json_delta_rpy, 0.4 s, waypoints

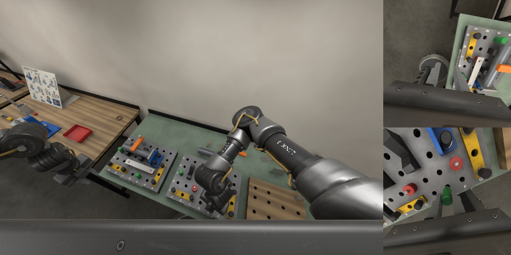R 222 -91 118, 0 0 -100, -58 -82 0, 23. L 310 450 227, 0 0 -100, 91 -42 0, 32. Base. Head 0 51. Camera 127 1 810, 63 0 -78, 0 -100 0

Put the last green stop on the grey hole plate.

{"right": {"position": {"x": 0.1, "y": -0.2, "z": -2.5}, "rotation": {"roll": 0.1, "pitch": -0.1, "yaw": 0.0}, "grip": 0.09}, "left": {"position": {"x": -0.2, "y": -0.2, "z": 0.1}}, "base": {"forward": 0.2, "left": 0.0, "turn_left": 0.0}}
